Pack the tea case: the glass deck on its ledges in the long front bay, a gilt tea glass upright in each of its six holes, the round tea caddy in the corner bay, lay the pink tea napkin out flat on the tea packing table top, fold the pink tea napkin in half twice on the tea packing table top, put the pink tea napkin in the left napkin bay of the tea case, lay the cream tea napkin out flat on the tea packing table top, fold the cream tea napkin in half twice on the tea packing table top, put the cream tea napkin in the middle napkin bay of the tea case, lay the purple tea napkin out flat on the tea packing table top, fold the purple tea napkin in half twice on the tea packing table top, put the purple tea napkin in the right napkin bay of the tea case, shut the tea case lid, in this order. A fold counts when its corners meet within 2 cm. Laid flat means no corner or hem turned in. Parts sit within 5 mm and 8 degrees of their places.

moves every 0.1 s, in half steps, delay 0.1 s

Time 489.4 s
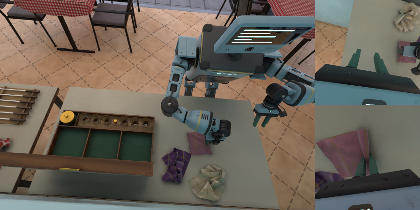C560 R597755329494600495600507505011e530703364 L658711341497589455400500505040e736672374

R488470499502500496500
R488468497500500496500
R488466497500500496500
R488468499502500496500
R486470499502500496500
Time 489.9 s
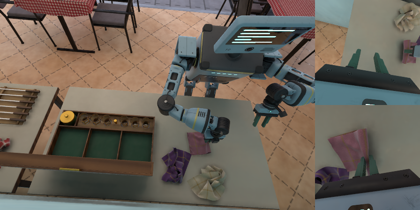C560 R593746329498600496600503505011e526700365 L658711341497589455400500505040e736672374

R488472499500500496500
R492476499500500496500
R494484501
R496490500
hold
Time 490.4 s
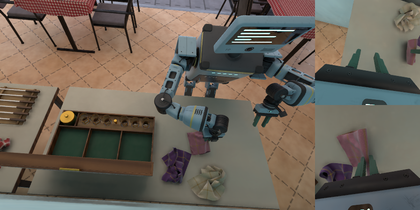C560 R591740329501600496600499505011e523698365 L658711341497589455400500505040e736672374

hold
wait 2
R498496500
R494488501500502498500
R492474501500504498500
R492462501500506500500
